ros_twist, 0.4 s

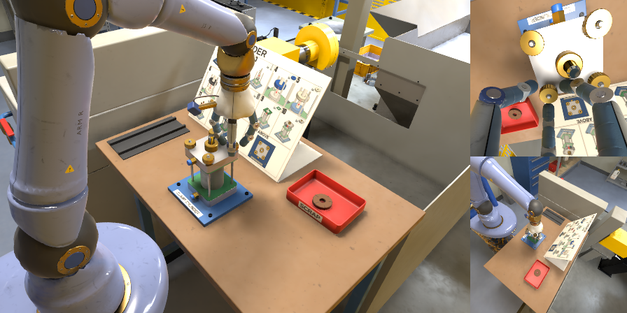R 464 22 164, 0 0 -100, 78 63 0, 35, tips 0 -25 147, 22 13 147, -22 12 146. Base. Camera 1 -407 646, 57 52 -64, 69 -72 3

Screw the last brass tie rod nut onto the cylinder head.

twist: {linear: {x: -0.001, y: 0.000, z: 0.000}, angular: {x: 0.00, y: 0.00, z: 0.00}}
gripper: {position: 0.024}
thumb: {thumb_x: 0.000, thumb_y: 0.012, thumb_z: 0.000}
index: {index_x: -0.013, index_y: -0.007, index_z: 0.001}
middle: {middle_x: 0.011, middle_y: -0.005, middle_z: 0.000}
cmd_vel: {linear: {x: 0.000, y: 0.000}, angular: {z: 0.000}}
